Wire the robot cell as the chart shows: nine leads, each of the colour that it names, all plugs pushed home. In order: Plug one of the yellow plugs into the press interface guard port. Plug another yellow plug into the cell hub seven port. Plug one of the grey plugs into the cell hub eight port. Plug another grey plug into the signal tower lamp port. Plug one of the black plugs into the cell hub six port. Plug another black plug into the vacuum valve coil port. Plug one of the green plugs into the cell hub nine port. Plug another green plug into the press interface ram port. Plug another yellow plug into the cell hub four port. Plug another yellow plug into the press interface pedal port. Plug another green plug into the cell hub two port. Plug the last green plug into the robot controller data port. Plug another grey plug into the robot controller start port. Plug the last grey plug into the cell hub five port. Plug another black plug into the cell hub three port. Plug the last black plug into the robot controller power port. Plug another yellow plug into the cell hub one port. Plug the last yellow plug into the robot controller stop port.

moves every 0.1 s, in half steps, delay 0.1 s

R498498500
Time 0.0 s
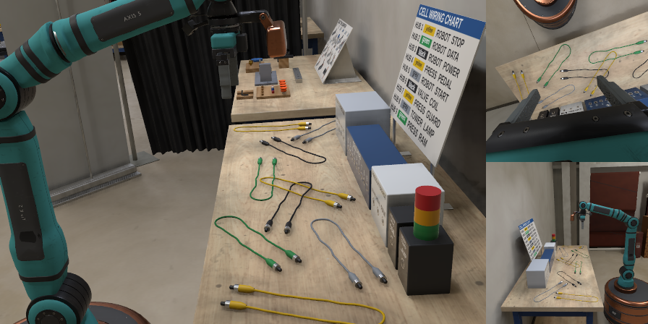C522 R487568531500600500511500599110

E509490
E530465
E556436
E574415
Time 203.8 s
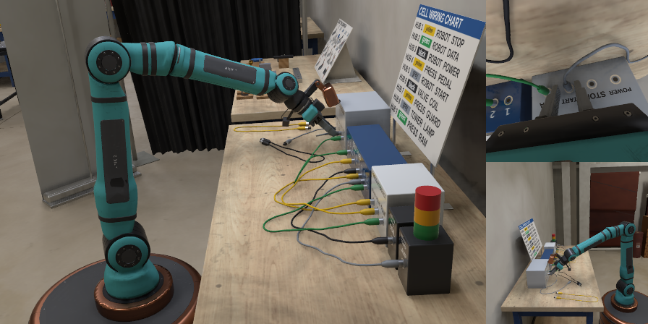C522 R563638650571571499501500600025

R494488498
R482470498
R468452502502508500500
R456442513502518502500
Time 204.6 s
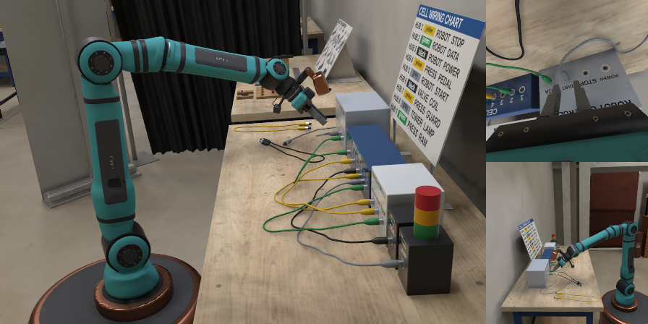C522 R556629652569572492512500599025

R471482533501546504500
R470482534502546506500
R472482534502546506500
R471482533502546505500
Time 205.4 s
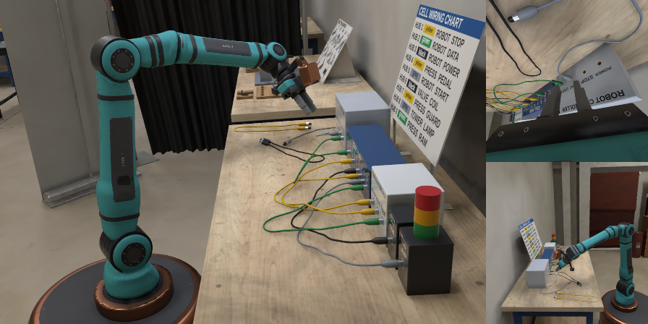C522 R546623664551576460563499578025

R480492535504546504500
R483496536503546503500
R484498539503546503500
R482502539503544502500
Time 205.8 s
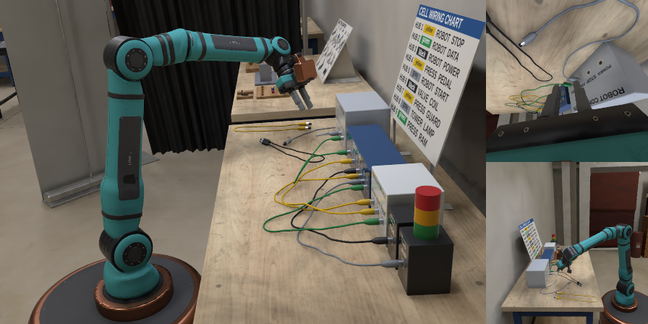C522 R543622670537578450581499558025

R483504539505544503500
R485504537505544503500
R487504538503546503500
R488502538504546501500
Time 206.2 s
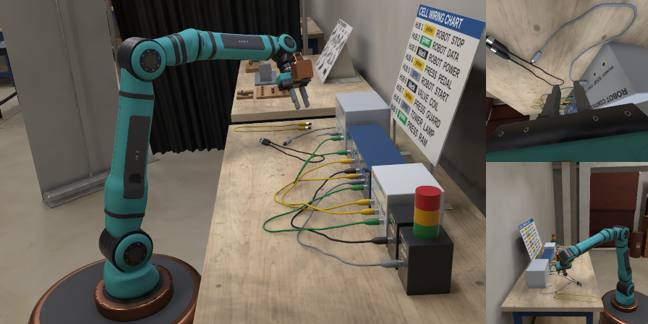C522 R540623677522580444594499535025

R487502538504546501500
R485502538506546501500
R486502538506546501500
R484502541506546501500
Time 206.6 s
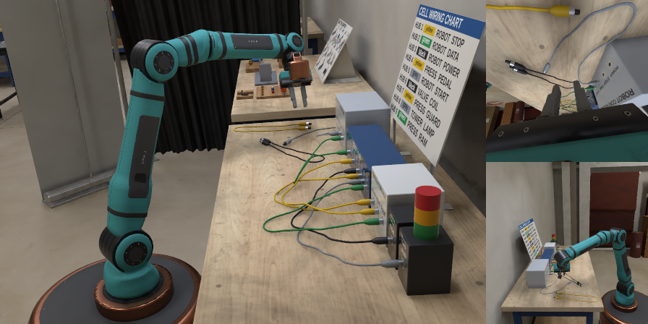C522 R539623683508581442599499513025

R485502540504542500500
R486502537504540500500
R489502531504532502500
R490500524502526502500
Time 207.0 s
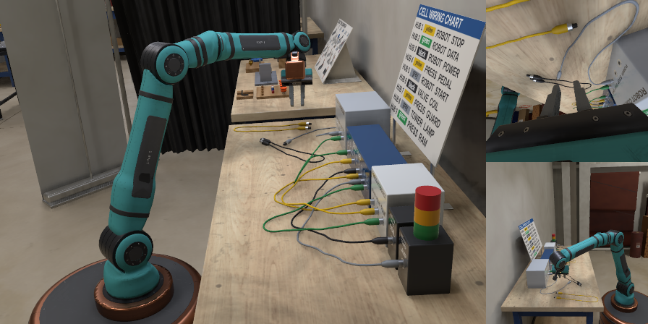C522 R537624690493583444599499487025

R493500516502518500500
R494498510
hold
hold
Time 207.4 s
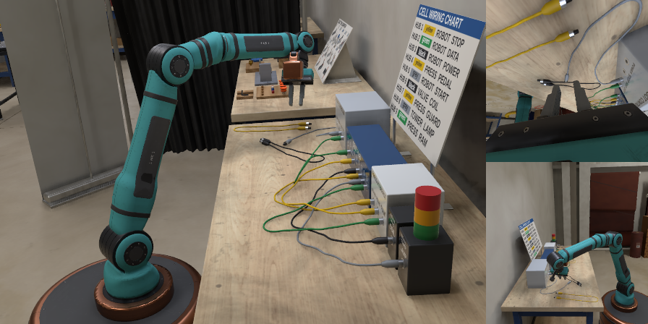C522 R535625694485584447596499472025

hold
hold
R495506483498502501506
R488516468496504501500
R479532446493506504497
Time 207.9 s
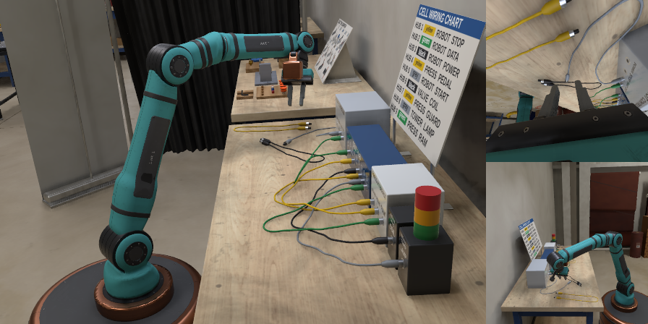C522 R535625693485583447596499471031

R472542431491508505500
R471550421489510504500
R469552420487510504500
R468552420487510505500
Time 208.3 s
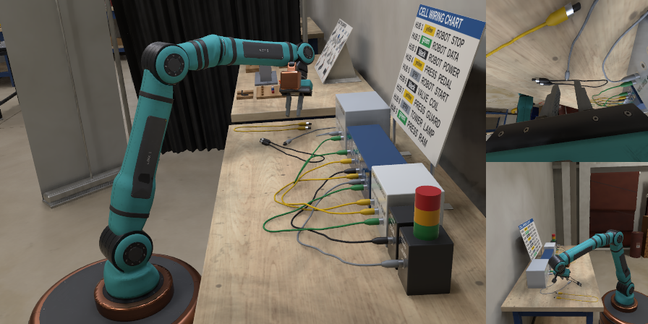C522 R531633682480580443594500466028

R468556424487510505500
R472558434489512504500
R476558447491512504500
R485550465493510503500
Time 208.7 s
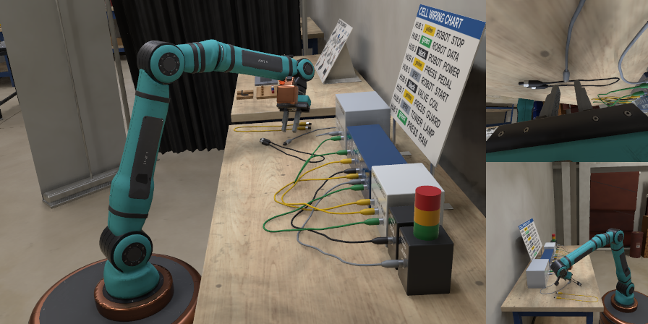C522 R526643670474575439592500461028

R494540481
R497524493498504501500
hold
hold
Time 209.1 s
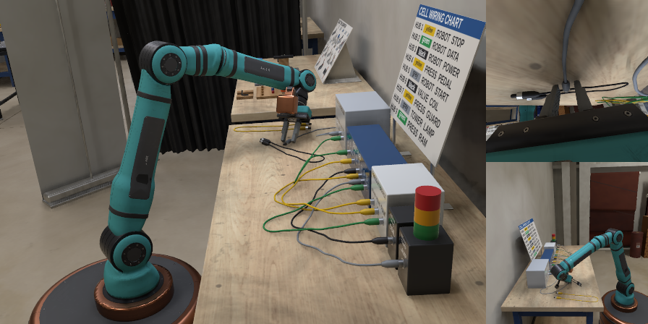C522 R525649667471573438590500457028

hold
R499498498500500500472
hold
hold
hold
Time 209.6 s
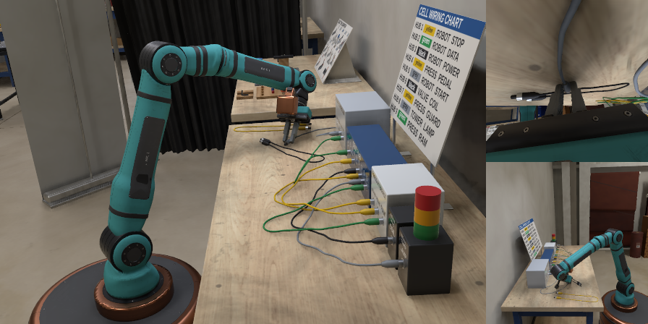C522 R525650667471573438590500457014

hold
hold
R496478495
R491458486500498500500
R490436465500492500500
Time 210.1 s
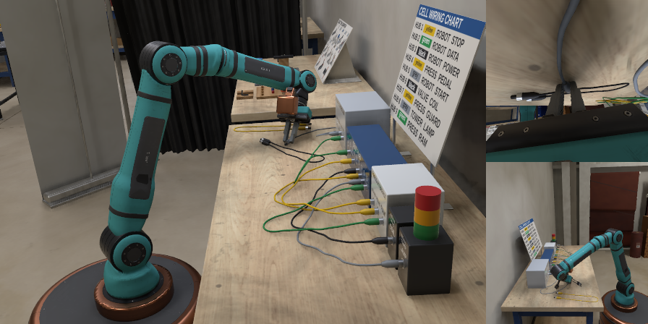C522 R525650667470573438590500457013

R490426438500484500500
R497432413500474500500
R504446394500464500500
R507458386499458498500
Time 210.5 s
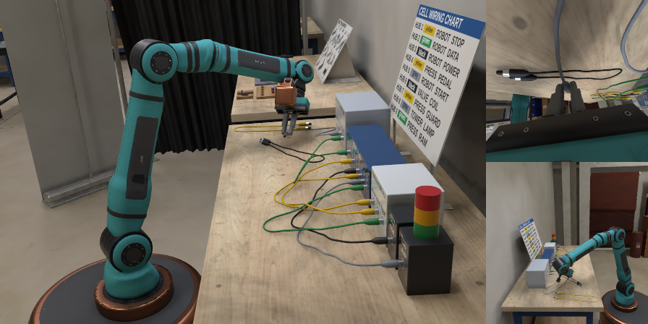C522 R524639658475573437593500464013

R509462383499454498500
R510468390499454498500
R513476400500452498500
R517484411500452498500
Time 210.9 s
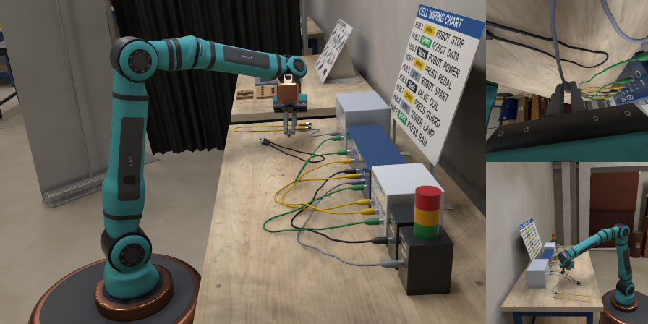C522 R526633639491574433599500488013

R517490421500450498500
R521494426500450498500
R522496429498450498500
R523496431498450498500
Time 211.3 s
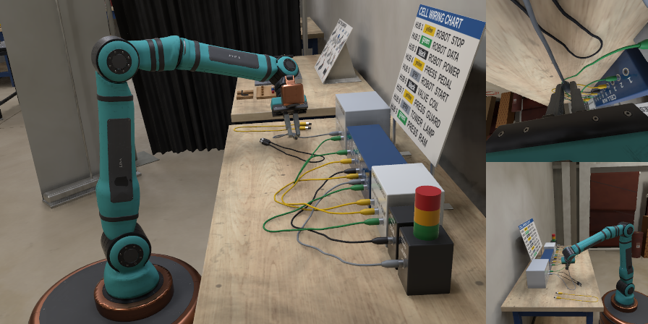C522 R529631625510574433599500515013

R523498433500450498500
R522496435501450498500
R521496435501450498500
R520496434501450498500
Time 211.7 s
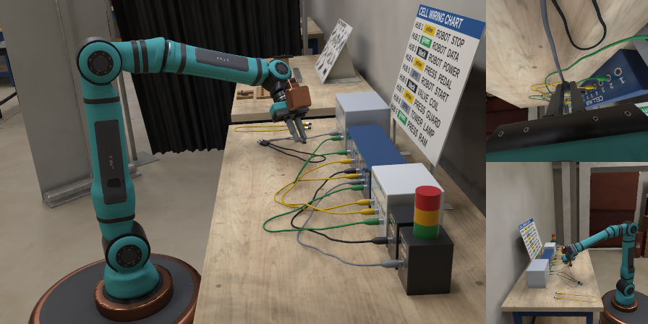C522 R533631614529574439591500543013

R520496431501450498500
R521496432499452497500
R520498435498452499500
R520498435498452499500
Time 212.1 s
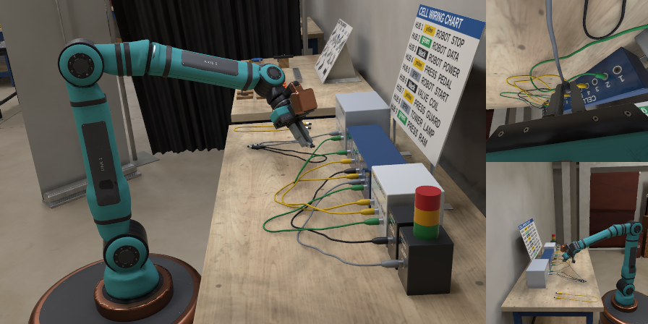C522 R536630604543574448577500564013

R520498435500450500500
R524498432502450499500
R527498433502450499500
R532504442501452497500
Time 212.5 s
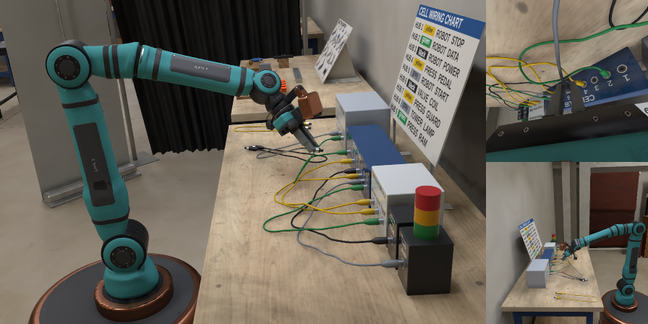C522 R540631592557574464553500585013

R537510451501452497500
R544520461501452497500
R548528468499452498500
R551532473499456498500
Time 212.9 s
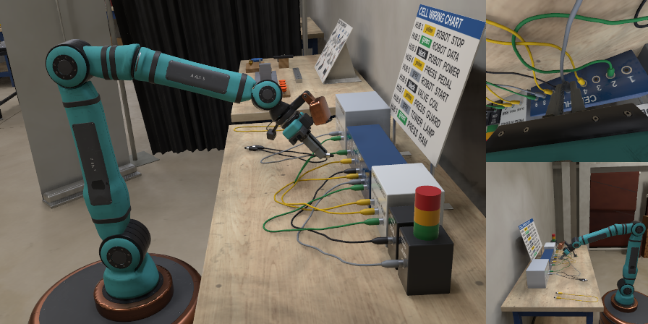C522 R547633584565574482527499596013

R552532477500462498500
R548524483500472498500
R541518488
R528508495
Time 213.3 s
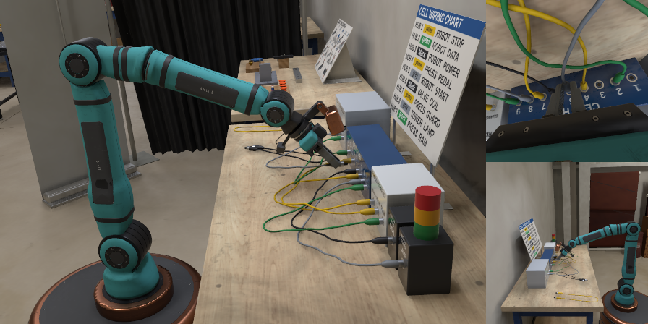C522 R555638579568574497505499600013

R514502498500498500500
hold
hold
hold
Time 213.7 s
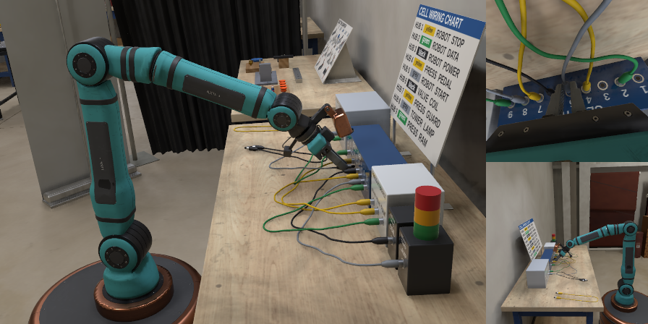C522 R559639578568573499502499600013

hold
hold
R498498502
hold
hold
R498498502
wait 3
R500494500
R502492500
R504492500
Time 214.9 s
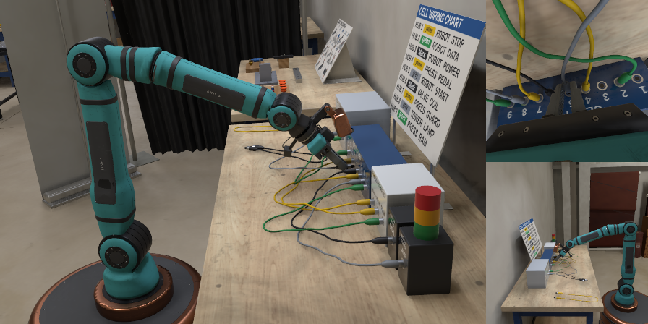C522 R559640579568574499502499600013

R506496500
R508496500
R510496500
R510496500
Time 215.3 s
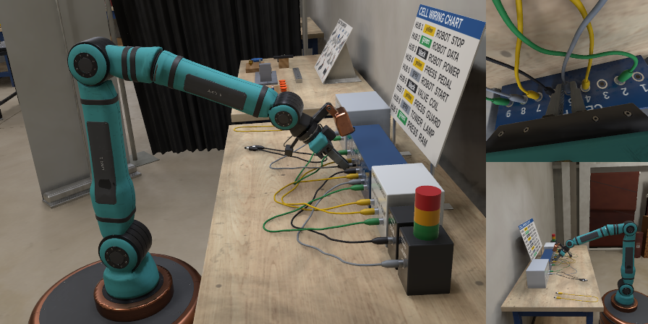C522 R560639579568574499502499600013

R510498502
R510498502500500496500
R512498502
R512500502
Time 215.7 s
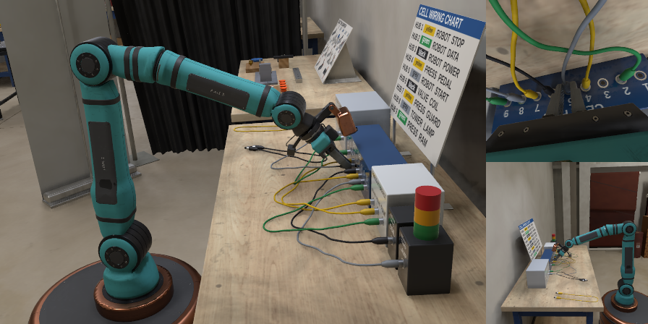C522 R562639579567574499502499600013

R514500502
R512500502500498496500
hold
hold
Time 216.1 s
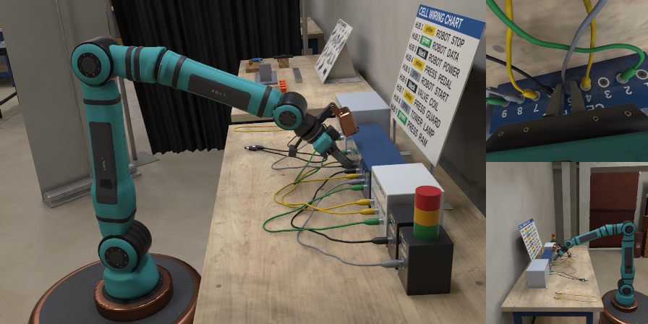C522 R563639579568573499502499600013

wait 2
R502498500500500500500
R498498500
R494496500
R490494502500500500500
hold
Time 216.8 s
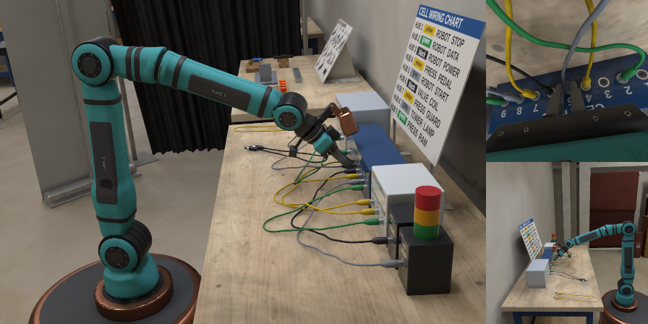C522 R563639579568573499502500600013

R490494502500500502500
hold
hold
hold
R492494502500498500514
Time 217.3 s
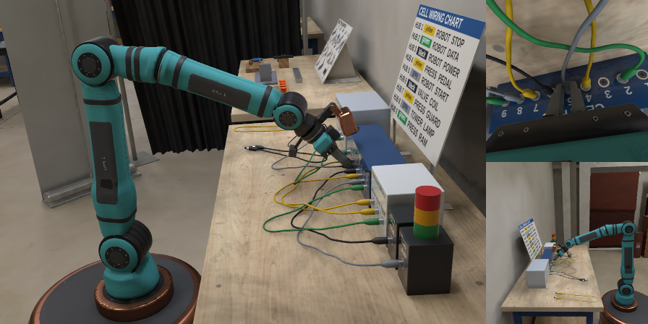C522 R563639579568573499502500600013

R492494500500498500509
hold
hold
R494490502
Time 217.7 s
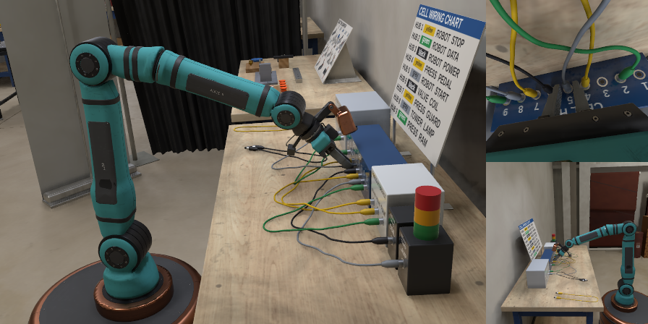C522 R562638579568573499501500600022

R482472504
R466450512500494500500
R450436527500484500500
R444436542500474500500
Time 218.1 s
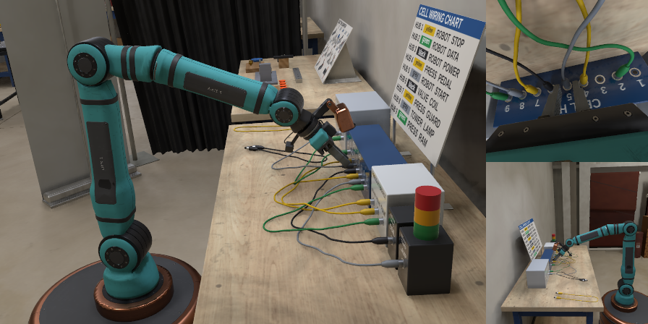C522 R561636579568573500501500600022

R447448555500464498500
R454460565502458498500
R458468572502456498500
R459470574502454498500
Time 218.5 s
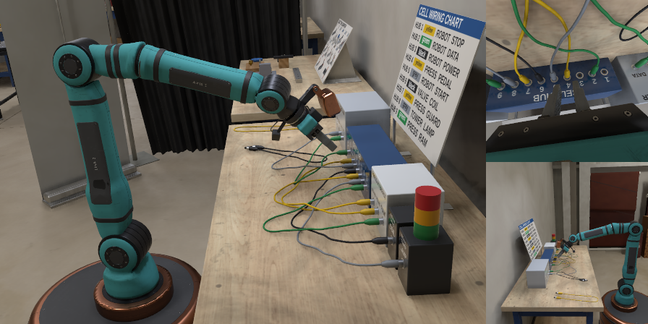C522 R551626587567573512483500598022

R458474572500454498500
R460480569501454498500
R462486565501454498500
R468494560503454499500
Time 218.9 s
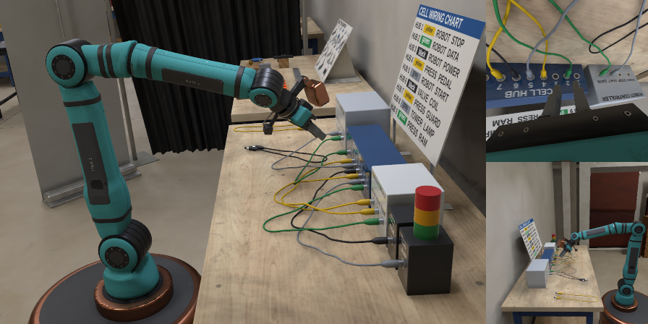C522 R545622598563572527461500592022

R472500555502454501500
R473504554502454501500
R474504556502454501500
R474504556503454500500
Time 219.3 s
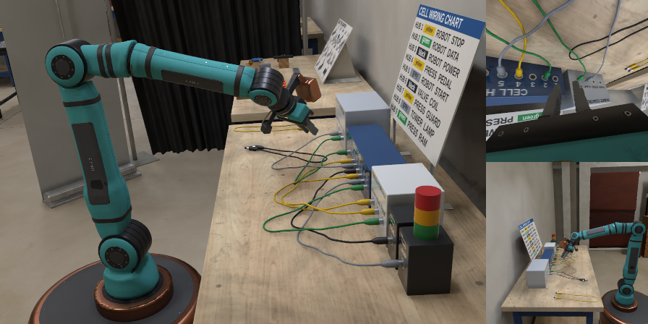C522 R540622608555572543438500579022

R475502556503454500500
R475502556501454501500
R477504554500454500500
R478504555500454500500
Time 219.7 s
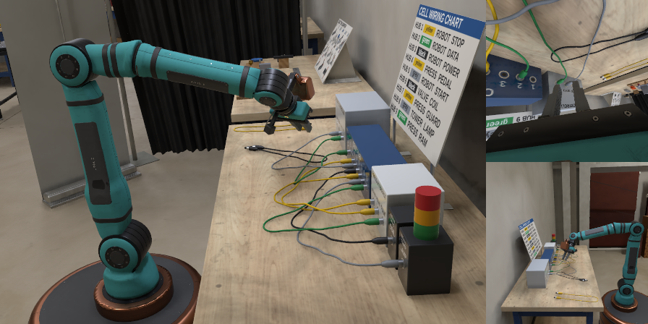C522 R535622618540572557418500557022

R477506554503456501500
R474504554503456501500
R474506555501454502500
R475506552500454500500
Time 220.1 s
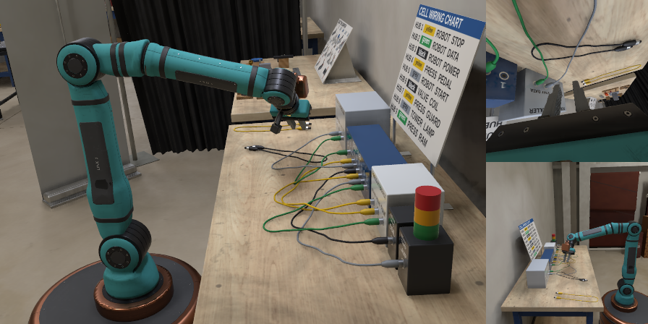C522 R532623628524572566406500535022

R473504550500454500500
R472504549502454500500
R473504549502456502500
R474504550502456502500
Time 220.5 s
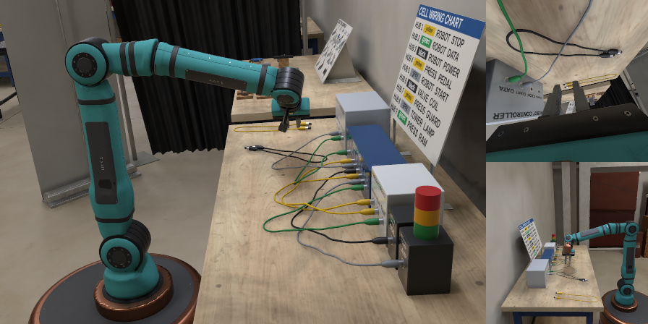C522 R527625636506572569400500509022

R473504551502456502500
R474506551500454502500
R477506552500454500500
R477506553500454500500
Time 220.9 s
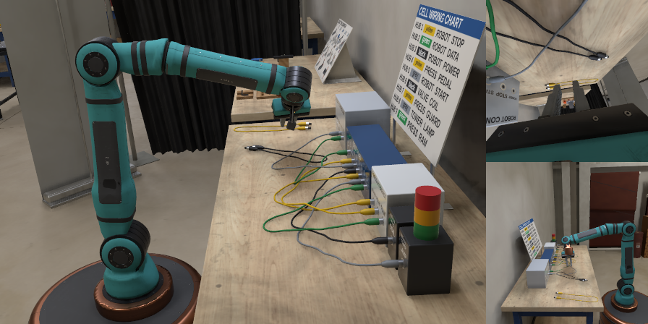C522 R523626645488571569401499483022

R477504552502454500500
R476504551502456501500
R477504549502456501500
R475508550502458501500
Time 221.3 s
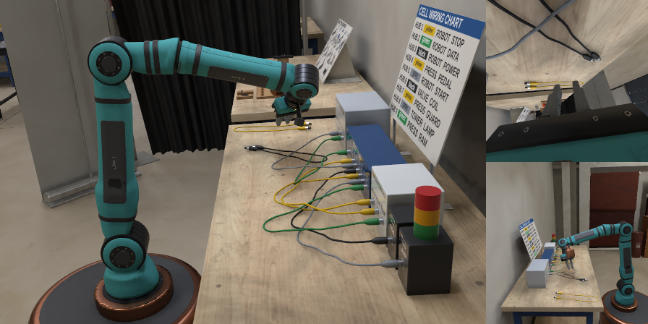C522 R520627654470571563409500458022

R472516551502462501500
R470522547501472503500
R471526538
R476522527500494500500
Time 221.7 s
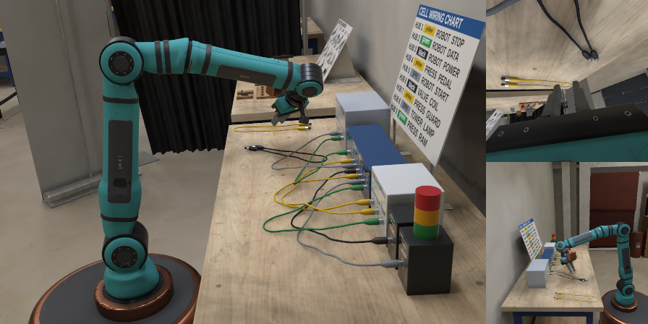C522 R516630662456571556421499439022

hold
hold
hold
hold
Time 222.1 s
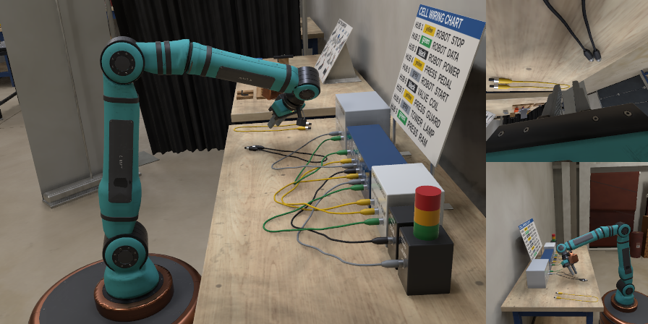C522 R513633666455571554423499436022

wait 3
R497498497
hold
hold
R495500493500494500500
R492506488500486500500
R490514481500476500500
R486520477498468499500
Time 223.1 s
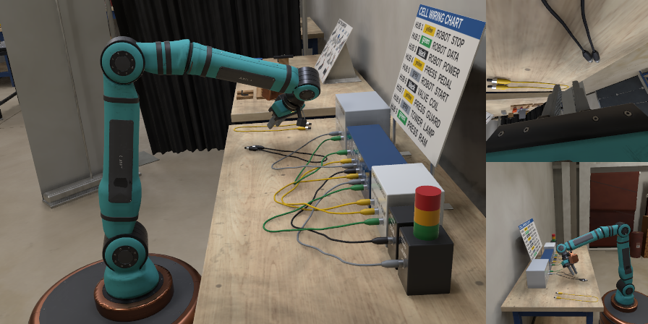C522 R512633665453571553425499434022

R483522474499462499500
R482522473499460499500
R482522470499460498500
R484522472499462498500
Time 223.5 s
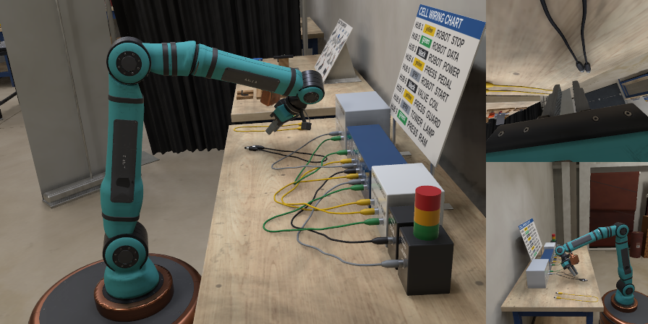C522 R510637661444571542439500421022

R483528475499468498500
R484534482500474500500
R485534490
R489530496
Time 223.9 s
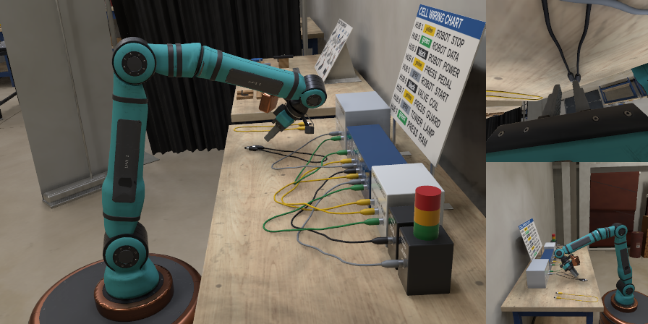C522 R508642657438572531456500410022

hold
hold
R497500499
hold
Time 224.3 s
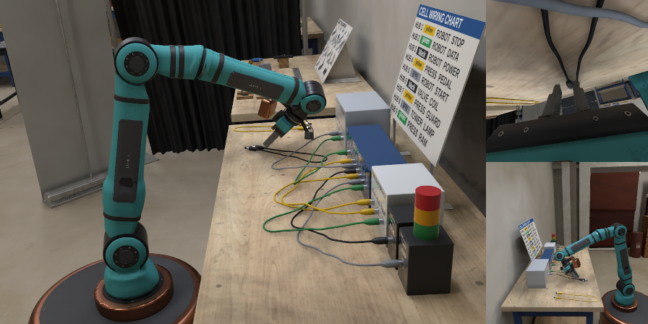C522 R506646657437572529458500409022

hold
R494508501
R487518506499500498500
R476520511
R468512512
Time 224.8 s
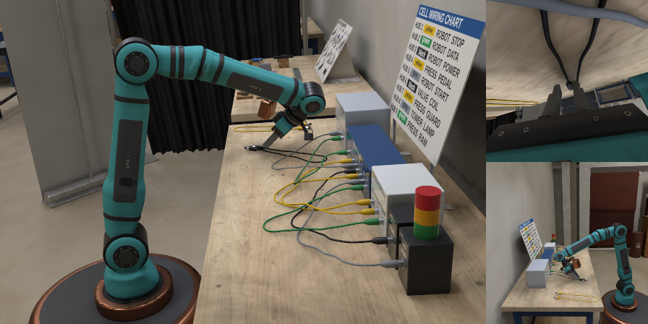C522 R506648657437572529458500409022

R461504511
R460500509
R472500506
hold
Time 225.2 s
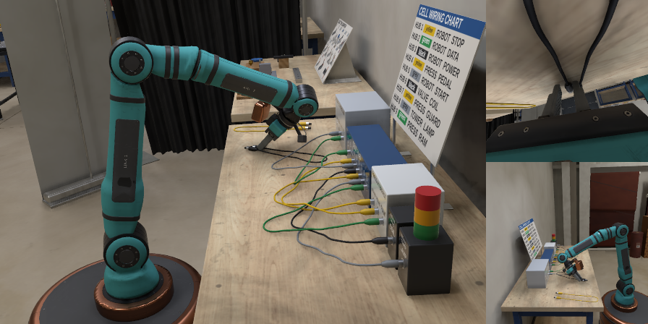C522 R500650659437572528458499409022

hold
hold
hold
R497496499500500500478
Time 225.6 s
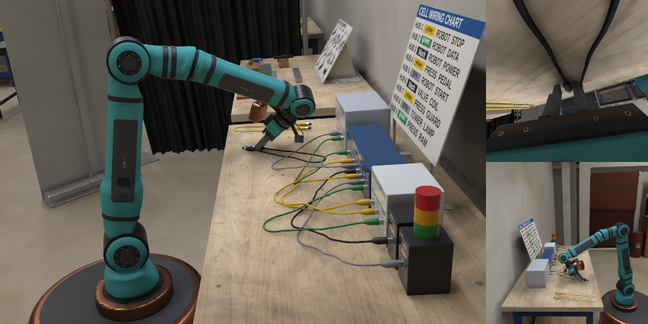C522 R499650660437572528458499409022

hold
hold
hold
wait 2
R497480497
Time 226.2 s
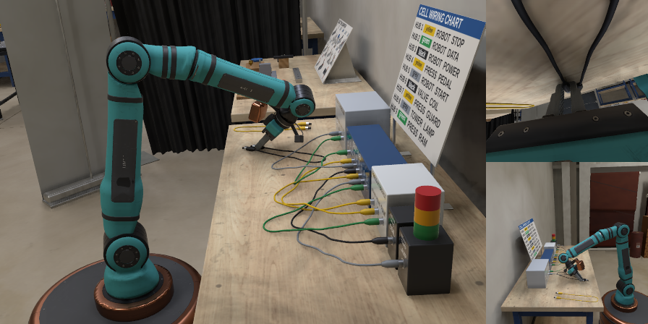C522 R499650660437572528458499409013

R499462498500502500500
R505442502500510500500
R514434507500520500500
R524446508502530499500
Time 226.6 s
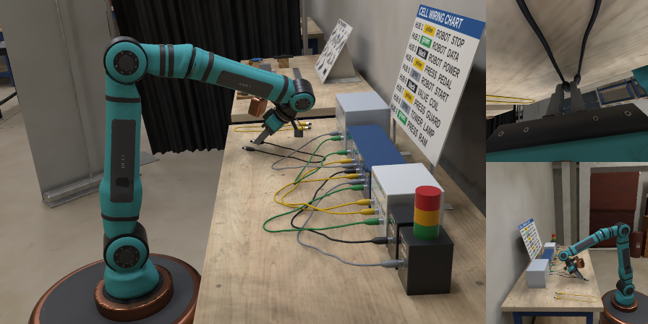C522 R499644660438572530456499410013

R531466507503538501500
R535480508503542501500
R534484509501544502500
R536484511500546500500
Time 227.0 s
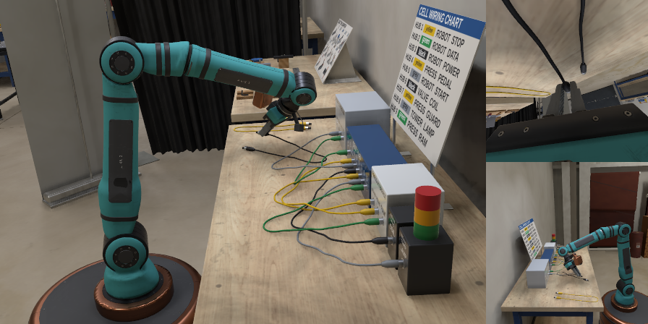C522 R505638662445572543438499422013

R536486509500546500500
R538486508501546499500
R537486506501544499500
R537486508501544498500
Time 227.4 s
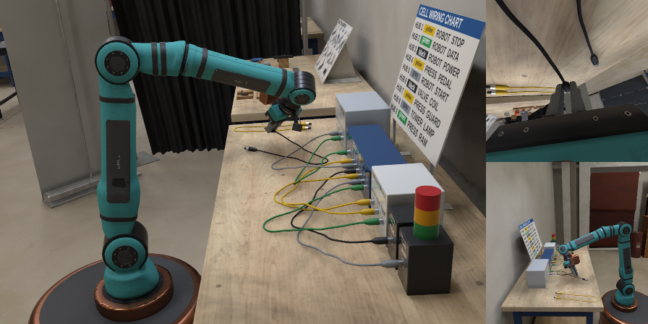C522 R510636663456572554421499438013

R536488508501544498500
R536490505501544498500
R535488502501546498500
R532488492500546500500
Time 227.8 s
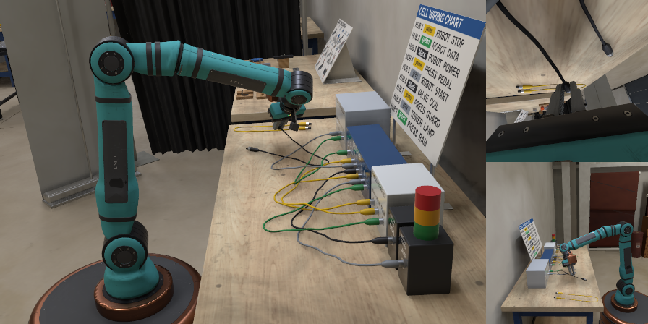C522 R517634665472571564408499460013

R530488481500546500500
R530488469500544500500
R528490463498544498500
R526492461498544498500
